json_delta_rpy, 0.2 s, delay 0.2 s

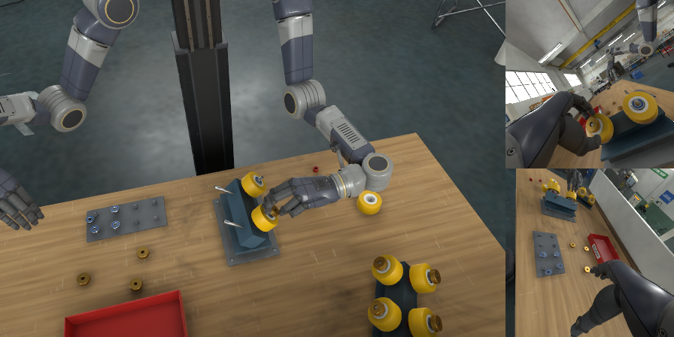R 389 -491 153, 0 1 -100, 71 70 0, 96, tips 15 -12 123, 21 106 124, 4 106 125, -13 107 122, -28 104 102. L 524 59 125, 0 -71 -71, -8 71 -70, 38, tips 15 -20 124, 24 -73 125, 7 -73 125, -10 -40 66, -21 -39 60. Base. Camera 1010 -122 870, -63 16 -76, 25 97 0

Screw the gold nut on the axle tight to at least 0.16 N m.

{"left": {"position": {"x": 0.2, "y": -0.6, "z": 0.3}, "rotation": {"roll": 2.0, "pitch": 13.6, "yaw": 13.9}, "grip": 0.40}}
